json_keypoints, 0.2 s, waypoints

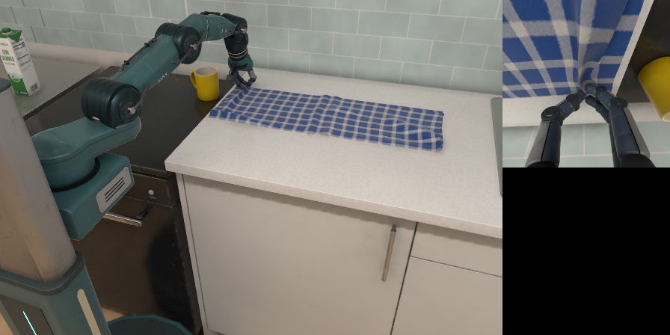R 719 -151 81, 36 1 -93, -1 100 1, 0, tips 0 -8 123, 10 5 124, -10 4 123. Camera -503 -665 699, 75 31 -58, 36 -93 -4
{"arm": {"points": [675.9, -152.7, 193.5, 718.8, -161.3, 81.3, 718.7, -141.3, 81.5], "thumb": [0.0, -7.6, 123.4], "index": [9.7, 4.8, 124.4], "middle": [-9.7, 4.4, 123.4]}}

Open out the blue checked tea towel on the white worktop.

{"arm": {"points": [675.7, -152.9, 193.3, 718.6, -161.6, 81.2, 718.5, -141.6, 81.3], "thumb": [0.0, 23.0, 102.0], "index": [9.7, -20.9, 108.8], "middle": [-9.7, -17.7, 109.5]}}
